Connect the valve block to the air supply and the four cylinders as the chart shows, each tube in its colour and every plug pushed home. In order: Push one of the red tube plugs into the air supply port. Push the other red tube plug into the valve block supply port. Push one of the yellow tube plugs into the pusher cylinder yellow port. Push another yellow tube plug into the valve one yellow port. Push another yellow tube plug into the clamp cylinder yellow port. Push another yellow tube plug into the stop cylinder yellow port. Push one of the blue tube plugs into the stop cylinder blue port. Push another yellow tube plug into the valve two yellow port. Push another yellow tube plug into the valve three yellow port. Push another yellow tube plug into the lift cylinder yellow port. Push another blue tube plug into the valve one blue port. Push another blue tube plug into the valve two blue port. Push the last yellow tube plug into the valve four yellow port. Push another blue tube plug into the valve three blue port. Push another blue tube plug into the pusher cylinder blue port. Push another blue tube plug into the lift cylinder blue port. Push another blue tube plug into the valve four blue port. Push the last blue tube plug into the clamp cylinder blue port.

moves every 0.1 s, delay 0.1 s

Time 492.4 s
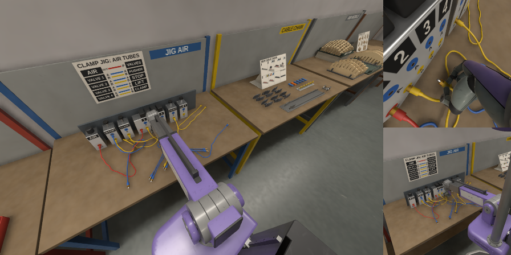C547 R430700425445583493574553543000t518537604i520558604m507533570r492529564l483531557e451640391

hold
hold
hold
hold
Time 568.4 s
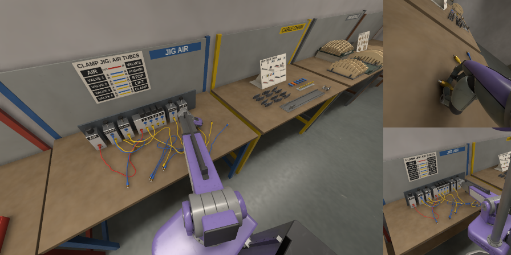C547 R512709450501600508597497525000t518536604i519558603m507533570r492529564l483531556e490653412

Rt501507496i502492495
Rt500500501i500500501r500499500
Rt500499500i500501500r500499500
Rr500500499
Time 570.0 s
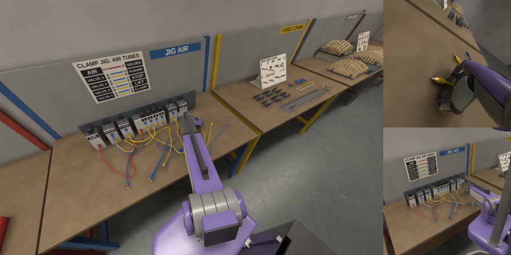C547 R512709450501600507597497525004t517530602i519564603m507535583r492531576l483531567e490654412

Rt500495501i499507503m500501503r500501503l499502504
Rt499489504m500501505r500501503l499502505
R500501500t499487505
Rt499491503m500501503r500500501
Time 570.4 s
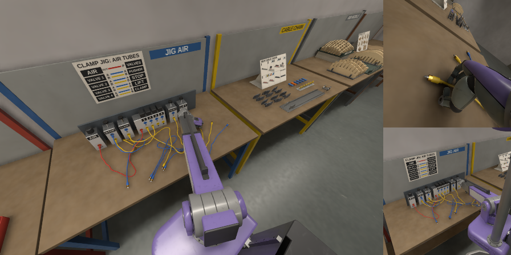C547 R512709450501600507597497525007t517529603i518566604m507535585r492531577l482532569e490654412

R500501499t499494503l500500502
Ri499501501
Rt500496502l500500501
Rt500497502
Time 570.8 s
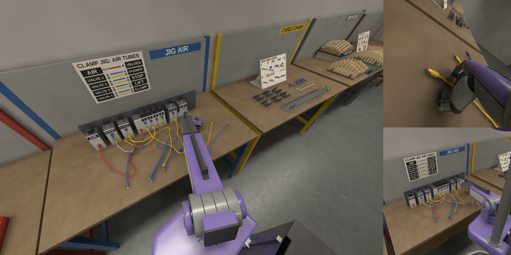C547 R512709450501600507597497525012t517526604i518568605m507536587r492531578l482532571e490653412

hold
hold
R500502500t501498501
R501501504
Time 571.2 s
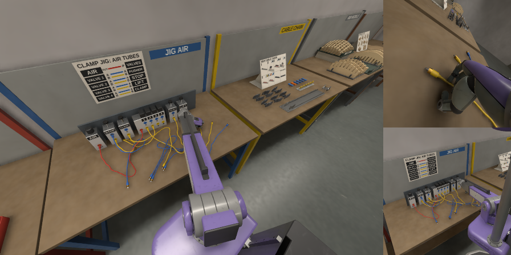C547 R512709450501600507597497525012t517526604i517568605m507536587r492531578l482532570e490653412

R502501509
R503501514t501499501
R503501514t501501501
R501501513
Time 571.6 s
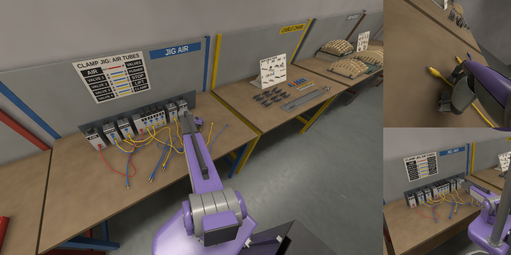C547 R512708454501600507597497525013t517524604i517568605m507536587r492531578l482532570e491653416

R499500511t501502500i500499500
R498500510
R497500510t501502499
R497500509
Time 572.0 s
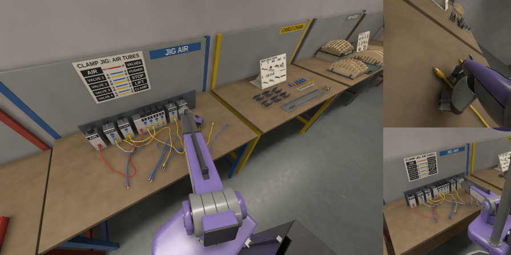C547 R512709458501600507597497525010t517526604i518568605m507536587r492531578l482532570e490654420

R497500509
R498500506t500500501i500501500
hold
hold
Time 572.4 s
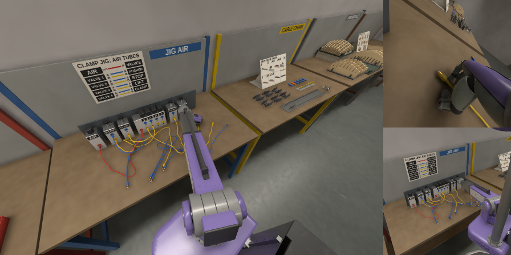C547 R511709461501600507597497525009t518528604i518568605m507536587r492531578l482532570e489654422

hold
R500491499t500498500i500501500
R501482499500501501500
R502472496499505505500
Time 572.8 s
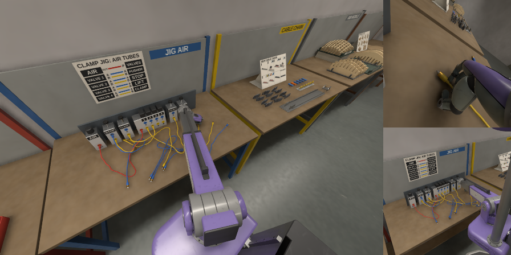C547 R511707461501600507597497525010t517527604i518569605m507536587r492531578l482532570e489651422

R504469493498509510500
R506474491498513513500
R506484490498513514500
R506494491498512512500
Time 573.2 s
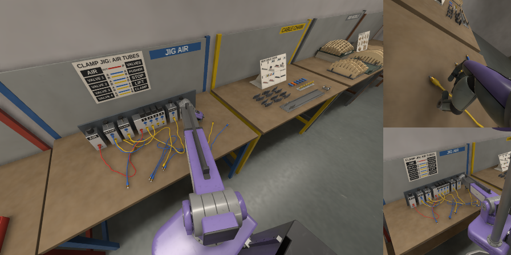C547 R512697458490599506599510513011t517526604i518569605m507536587r492531578l482532570e495640423

R504499493499509510500
hold
hold
hold
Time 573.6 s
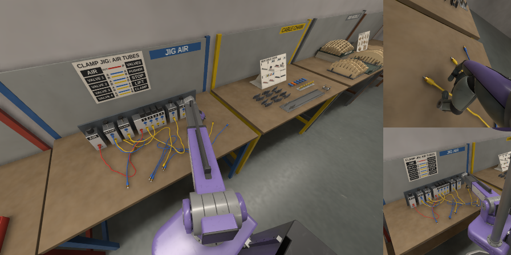C547 R513697456479598507598521503011t517526604i518569605m507536587r492531578l482532570e499639423

R500500500
R500504504502501496500
R500509509505501491500
R499514514508501486500
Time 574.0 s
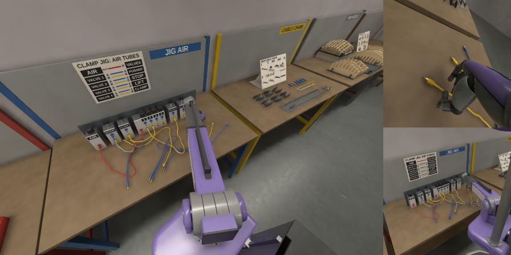C547 R513698458484598509599516503012t517526604i518569605m507536587r492531578l482532570e497641424

R499518515510501484500
R499519514509500486500
R499519510507500490500
R500516507
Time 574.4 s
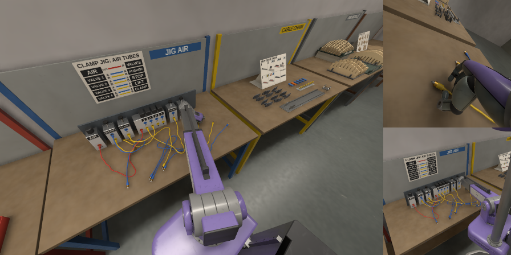C547 R514705464501598520600498503012t517526604i518569605m507536587r492531578l482532570e490652425

R500514503
R501508501
hold
R501502499t500500501
